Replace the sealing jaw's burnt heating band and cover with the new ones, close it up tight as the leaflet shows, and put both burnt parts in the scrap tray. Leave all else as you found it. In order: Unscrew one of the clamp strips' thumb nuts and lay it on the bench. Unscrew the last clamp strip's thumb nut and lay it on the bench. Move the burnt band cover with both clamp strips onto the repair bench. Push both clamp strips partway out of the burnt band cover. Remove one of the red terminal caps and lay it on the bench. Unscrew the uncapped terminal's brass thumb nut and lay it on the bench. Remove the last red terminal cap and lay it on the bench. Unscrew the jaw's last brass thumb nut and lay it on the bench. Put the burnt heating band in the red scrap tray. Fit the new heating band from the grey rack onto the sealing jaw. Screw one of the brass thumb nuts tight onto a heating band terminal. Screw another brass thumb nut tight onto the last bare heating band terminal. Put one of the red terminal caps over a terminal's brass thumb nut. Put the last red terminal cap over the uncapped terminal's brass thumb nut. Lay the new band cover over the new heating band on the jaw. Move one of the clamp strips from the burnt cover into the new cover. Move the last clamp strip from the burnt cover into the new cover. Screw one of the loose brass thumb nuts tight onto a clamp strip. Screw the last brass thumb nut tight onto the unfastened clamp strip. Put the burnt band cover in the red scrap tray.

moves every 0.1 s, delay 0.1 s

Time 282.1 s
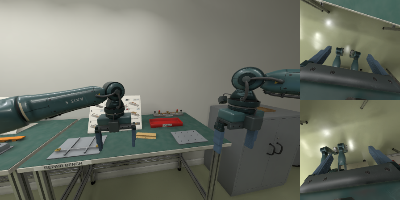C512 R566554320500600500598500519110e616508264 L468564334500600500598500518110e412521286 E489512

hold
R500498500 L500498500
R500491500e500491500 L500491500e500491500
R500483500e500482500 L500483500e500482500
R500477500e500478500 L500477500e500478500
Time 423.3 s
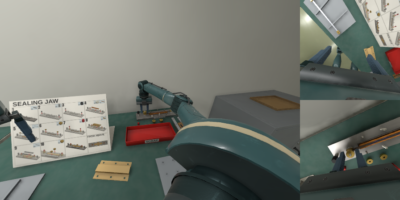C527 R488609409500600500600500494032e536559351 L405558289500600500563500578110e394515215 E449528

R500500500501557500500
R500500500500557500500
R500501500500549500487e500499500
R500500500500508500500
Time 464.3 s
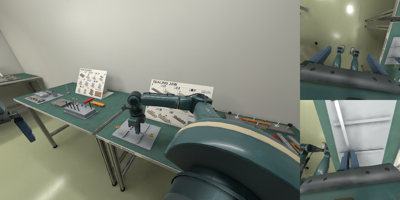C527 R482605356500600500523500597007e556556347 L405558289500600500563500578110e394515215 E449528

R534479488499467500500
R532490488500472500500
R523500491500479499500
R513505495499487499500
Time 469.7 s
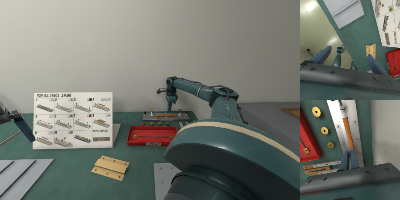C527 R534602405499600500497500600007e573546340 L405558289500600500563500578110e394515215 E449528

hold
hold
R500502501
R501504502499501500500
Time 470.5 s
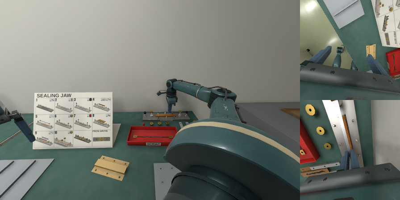C527 R534606406499600500498500600007e572547341 L405558289500600500563500578110e394515215 E449528

R500500500
hold
R500501500
R500505500
R500509500
R500510500
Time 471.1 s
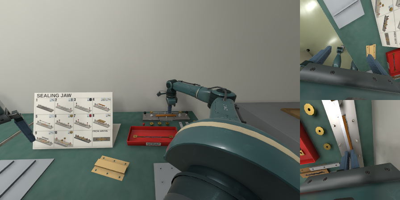C527 R534607406499600500498500600007e572547341 L405558289500600500563500578110e394515215 E449528

R500509500
R500507500
R500506500
R500504500
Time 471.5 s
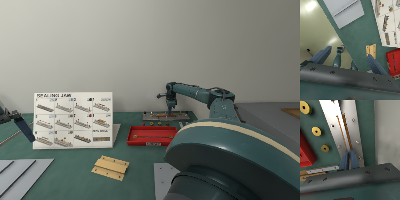C527 R534611406499600500498500600007e571548341 L405558289500600500563500578110e394515215 E449528

R500502500
hold
hold
R500500500500500500513
hold
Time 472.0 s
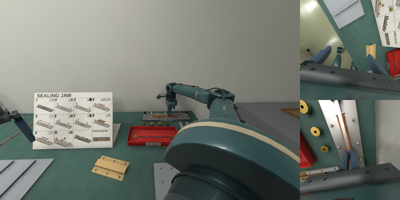C527 R534612406499600500498500600007e571548341 L405558289500600500563500578110e394515215 E449528

hold
hold
hold
hold
R499493500500499500514
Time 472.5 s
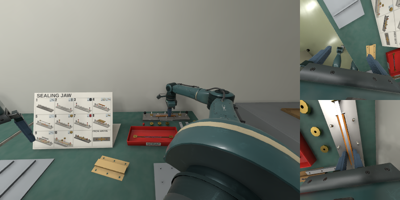C527 R534612406499600500498500600020e571548341 L405558289500600500563500578110e394515215 E449528

R497487498500497500500
R488484492500494500500
R477484486500490500500
R467487480500486500500
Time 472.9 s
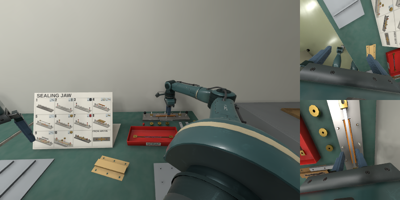C527 R530606404499600500491500600034e572547341 L405558289500600500563500578110e394515215 E449528

R460492475500484500500
R456498473500483500500
R457503474500483500500
R462508477499485500500
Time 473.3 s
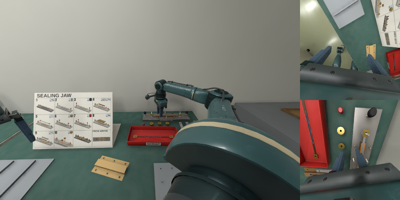C527 R513604393500600501467499594034e570548342 L405558289500600500563500578110e394515215 E449528

R470511482499487500500e488505506
R481513488500491500500e490503505
R490512494500495500500
R496508497499497500500
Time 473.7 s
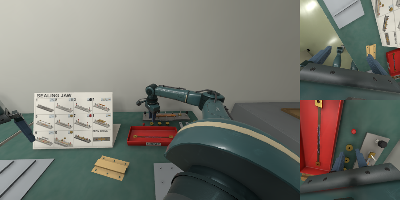C527 R501608386500600500451500587034e565551345 L405558289500600500563500578110e394515215 E449528

hold
hold
R501500500
R501501500
R501508500
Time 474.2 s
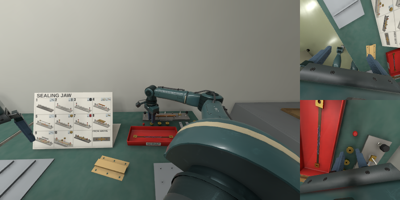C527 R501610385500600500450500586034e564552345 L405558289500600500563500578110e394515215 E449528

R501514500501500500500
R501516500
R500514500
R500508500
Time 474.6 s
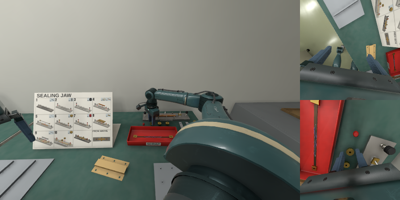C527 R501615385500600500450500586034e564553345 L405558289500600500563500578110e394515215 E449528

R500504500
hold
hold
R500500500500500500485
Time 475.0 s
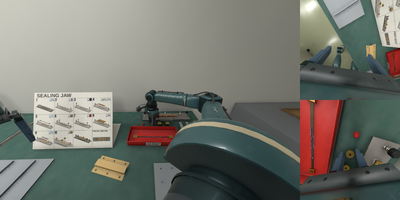C527 R501617385500600500450500586034e564554345 L405558289500600500563500578110e394515215 E449528

hold
hold
hold
hold
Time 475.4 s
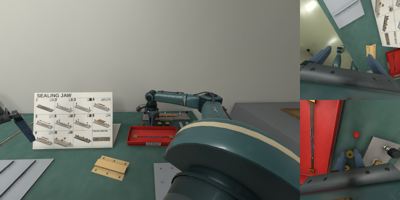C527 R501617385500600500450500586025e564554345 L405558289500600500563500578110e394515215 E449528

R500500500500500500494
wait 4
R501500501
hold
hold
hold
R500491501500497500500
R500480503500494500500
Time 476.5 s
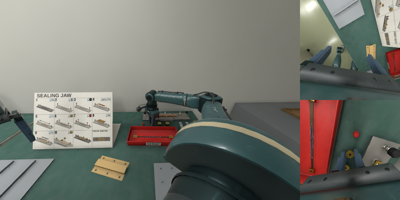C527 R501617385500600500449500586025e564554345 L405558289500600500563500578110e394515215 E449528

R500469513500488500500
R500464524499483500500
R500468535499481500500
R500479541500482500500
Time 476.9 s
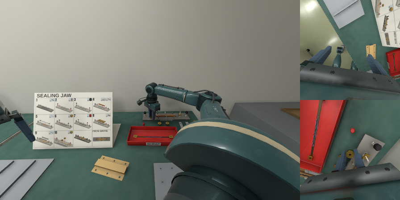C527 R501605391500600500435500576025e561553346 L405558289500600500563500578110e394515215 E449528

R500493533500486500500
R500503521501491499500
R501504510501495499500
hold
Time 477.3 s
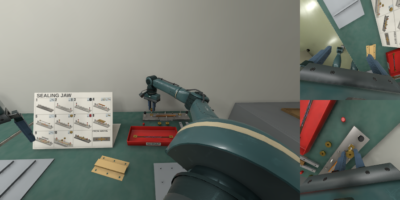C527 R501600405500600499420501560025e551554349 L405558289500600500563500578110e394515215 E449528

R500501500
hold
hold
hold
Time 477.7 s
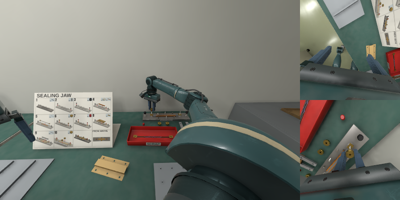C527 R502601406501600500419501559025e550554349 L405558289500600500563500578110e394515215 E449528

R499503499501500501500
R498506498
R498507499
R499506500
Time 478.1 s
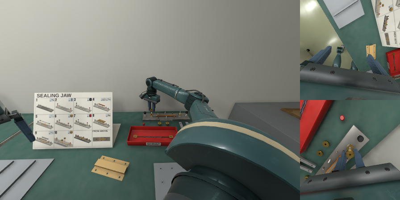C527 R501602405500600501419499559025e551555349 L405558289500600500563500578110e394515215 E449528

R500504500
hold
hold
hold
R500504500
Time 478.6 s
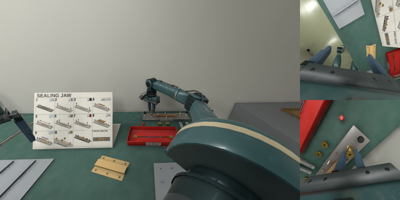C527 R501604405500600500419499559025e551555349 L405558289500600500563500578110e394515215 E449528

R500508500
R500510500
R500509500
R500506500
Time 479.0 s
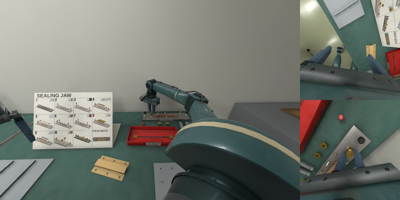C527 R501607405500600500419499559025e551556349 L405558289500600500563500578110e394515215 E449528

R500503500500504500500
R500501500500524500500
R500502500500546500500
R500502500500556499500e499499500
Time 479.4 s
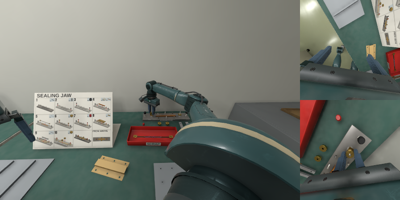C527 R501608405500600500430500571025e551557349 L405558289500600500563500578110e394515215 E449528

R500502500500557499500
R500502500501557500500
R500502500501557500500
R500502500500557500500
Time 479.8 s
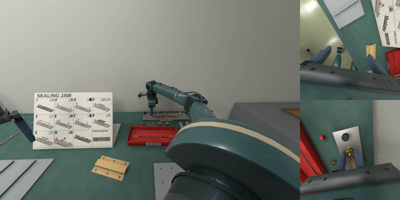C527 R501608405500600500509500600025e551557349 L405558289500600500563500578110e394515215 E449528

R500502500500557500500
R500502500501557500500
R500502500501557499500
R500502500500558499500e499500500
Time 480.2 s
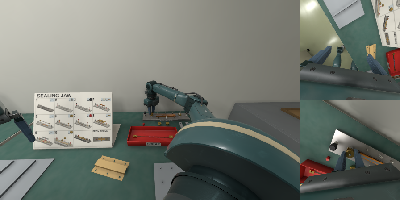C527 R501608405499600500582500557025e551558349 L405558289500600500563500578110e394515215 E449528

R500502500500558500500
R500502500500557500500
R500502500500557500500
R500502500501557500500
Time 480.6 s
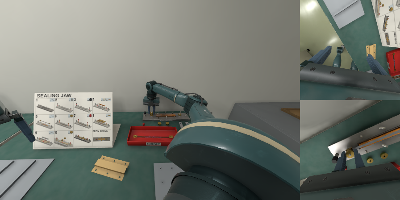C527 R501608405500600500596500473024e550558349 L405558289500600500563500578110e394515215 E449528

R500502500501557499500e500500500
R500502500500557499500
R500502500500549500510
R500502500500508500508
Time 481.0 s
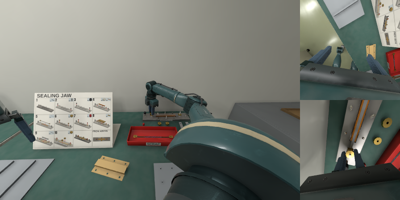C527 R501609405500600500541500409024e550559349 L405558289500600500563500578110e394515215 E449528

R500501500500465500500
R500499500500446500500
R500499500499443500500
R500500500499443500500
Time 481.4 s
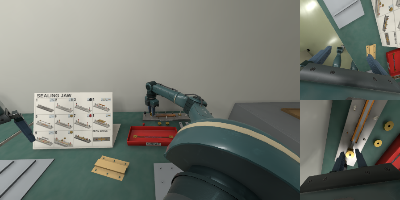C527 R501609405500600500566500424032e550559349 L405558289500600500563500578110e394515215 E449528

R500500500499443501500e501495501
R500500500499443501500
R500500501500443500500
R500500500500443500500
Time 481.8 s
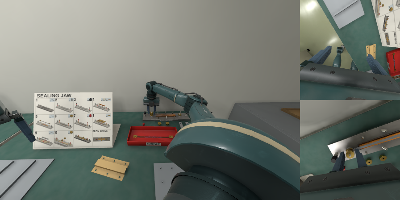C527 R501609405499600500600501502032e551558349 L405558289500600500563500578110e394515215 E449528

R500500500500443500500
R501500500499443500500
R500500500499443500500
R499500500500443500500
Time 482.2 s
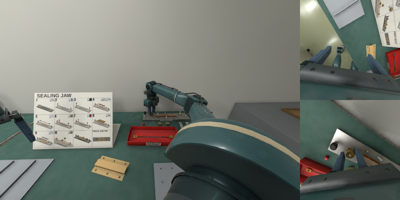C527 R501609405500600500562500578032e550558349 L405558289500600500563500578110e394515215 E449528

R500500500500443500500
R501500500499443500500e500496501
R500500500499443500500
R500500500500443500500
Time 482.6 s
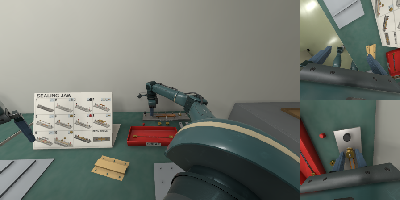C527 R501609405500600500479500598032e551557349 L405558289500600500563500578110e394515215 E449528

R500500500500451500486
R500500500500492500500
R500500500500535500500
R500500500500553500500
